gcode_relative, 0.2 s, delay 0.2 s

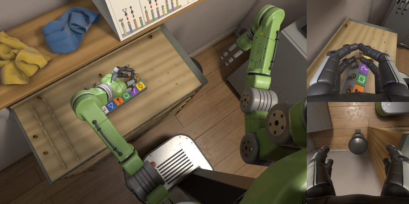R 389 -470 75, 0 0 -100, 0 100 0, 126, tips 18 -74 147, 18 74 147, -18 74 147, -18 -74 147. L 536 40 159, 28 -77 -57, -94 -34 0, 0, tips 19 6 146, 18 -5 145, -18 -12 146, -18 13 146. Base. Camera 252 188 894, 18 -21 -96, -56 -82 8

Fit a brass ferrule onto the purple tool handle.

T2 G91 G1 X0.3 Y-1.0 Z-1.3
